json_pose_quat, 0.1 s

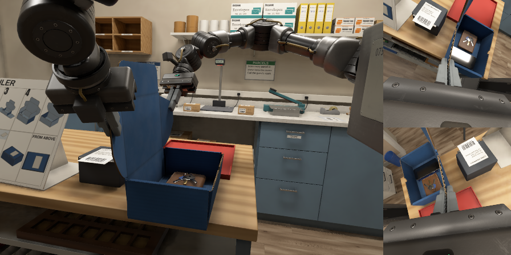R 623 -182 200, 10 69 -72, 97 -22 -8, 3. L 622 163 201, 10 -69 -72, -97 -22 8, 3. Base. Camera 397 567 298, 20 -96 -20, -98 -21 4
{"right": {"position": [0.623, -0.182, 0.200], "rotation": [0.261, -0.734, -0.567, -0.268], "gripper": 0.003}, "left": {"position": [0.622, 0.163, 0.201], "rotation": [0.260, 0.734, -0.567, 0.268], "gripper": 0.003}, "base": [0.000, 0.000, 0.000]}

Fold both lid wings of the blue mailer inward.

{"right": {"position": [0.615, -0.179, 0.202], "rotation": [0.238, -0.776, -0.512, -0.283], "gripper": 0.006}, "left": {"position": [0.613, 0.159, 0.201], "rotation": [0.237, 0.777, -0.510, 0.283], "gripper": 0.006}}
